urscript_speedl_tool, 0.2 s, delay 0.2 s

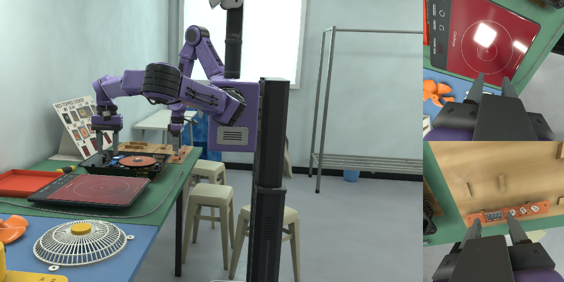R -154 455 1855, 0 100 0, 11 0 99, 58. L -339 331 1267, 0 100 -1, 100 0 6, 41. Base. Camera 510, 1 22 98, 100 -4 0

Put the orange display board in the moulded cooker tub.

speedl(in_tool([0.002, 0.006, 0.028, -0.04, -0.02, 0.00]), a=5) # right
rq_move(125) # right
speedl(in_tool([0.000, 0.000, 0.000, 0.00, 0.00, 0.00]), a=5) # left
rq_move(145) # left
set_base([0.000, 0.000, 0.00])
